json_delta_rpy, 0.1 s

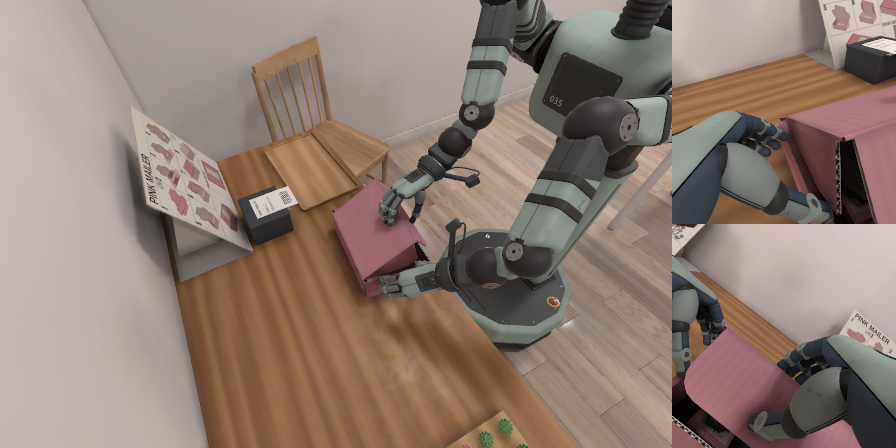R 583 21 936, 34 23 -91, 94 -7 33, 51, tips 13 8 105, 17 71 105, 3 74 105, -10 74 102. L 638 112 878, -4 -65 -76, -100 1 4, 73, tips 16 5 105, 18 -81 106, 3 -80 106, -11 -81 102. Base. Camera 900 433 1528, -23 -60 -76, -90 42 -6

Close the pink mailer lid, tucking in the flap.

{"right": {"position": {"x": 0.4, "y": -0.5, "z": -2.7}, "rotation": {"roll": -0.1, "pitch": -4.3, "yaw": 0.0}, "grip": 0.41, "thumb": {"thumb_x": -0.4, "thumb_y": 1.1, "thumb_z": 0.0}}, "left": {"grip": 0.71, "thumb": {"thumb_x": 0.5, "thumb_y": -1.9, "thumb_z": 0.4}}}
